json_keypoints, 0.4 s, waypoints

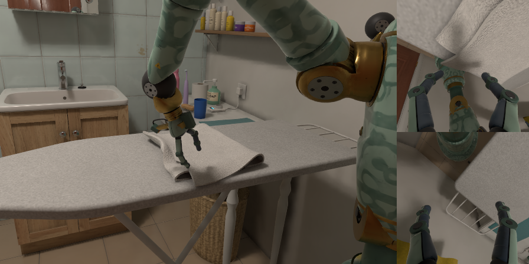R 352 45 1054, 0 0 -100, 0 100 0, 83, tips 0 -50 96, 0 49 97. L 10 407 939, 23 -36 -91, 96 -5 26, 50, tips 0 31 97, 0 -30 97. Camera -543 208 1195, 89 31 -33, 34 -94 5
{"right": {"points": [352.3, 45.5, 1174.4, 352.2, -6.5, 1054.6, 352.1, 96.7, 1054.3], "thumb": [0.0, -49.5, 96.4], "index": [0.0, 49.0, 96.9]}, "left": {"points": [-18.0, 449.4, 1047.5, 43.6, 404.9, 948.1, -24.3, 408.3, 929.5], "thumb": [0.0, 30.9, 96.5], "index": [0.0, -30.5, 96.6]}}

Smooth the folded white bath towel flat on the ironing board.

{"right": {"points": [352.6, 45.9, 1174.5, 352.4, -6.0, 1054.6, 352.4, 97.2, 1054.4]}, "left": {"points": [22.2, 473.5, 1087.3, 68.4, 429.2, 979.8, 0.4, 444.2, 967.6], "thumb": [0.0, 31.0, 96.6]}}
